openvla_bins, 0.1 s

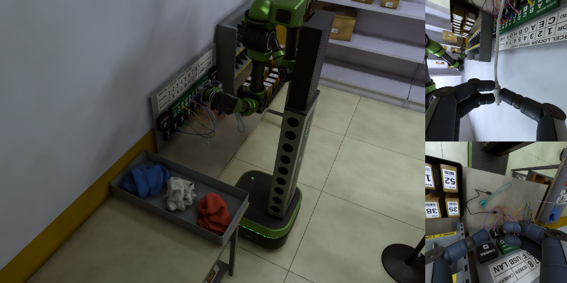R 271 -528 2275, -32 89 32, -20 27 -94, 22, tips 0 -20 130, 12 18 131, -12 19 130. L -10 -280 1719, -3 -53 85, -100 1 -2, 4, tips 0 12 128, 12 -10 130, -12 -8 131. Base. Camera 1490, 1 -74 -67

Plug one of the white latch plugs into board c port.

128 128 128 128 128 128 44 128 128 128 128 128 128 128 128 128 128 128 128 128 128 128 0 128 128 128 128 128 128 128 128 128 128 128 128
